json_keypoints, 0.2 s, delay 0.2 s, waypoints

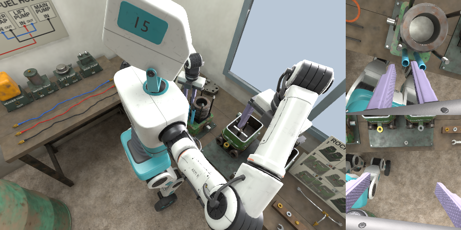R 247 -365 536, 0 0 -100, 0 -100 0, 128. L 283 56 285, 0 0 -100, 57 -82 0, 30. Base. Camera -118 -462 1036, 29 51 -81, 87 -49 1
{"right": {"points": [246.5, -365.2, 655.7, 246.5, -291.2, 535.7, 246.6, -439.2, 535.7]}, "left": {"points": [282.7, 56.2, 404.6, 297.1, 35.1, 284.7, 268.7, 76.5, 284.5]}, "base": [0.0, 0.0, 0.000]}

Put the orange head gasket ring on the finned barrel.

{"right": {"points": [246.2, -365.2, 656.0, 246.3, -291.2, 536.0, 246.3, -439.2, 536.0]}, "left": {"points": [293.1, 128.2, 452.5, 319.5, 91.6, 332.5, 266.8, 164.9, 332.5]}, "base": [-0.2, 0.0, 0.000]}
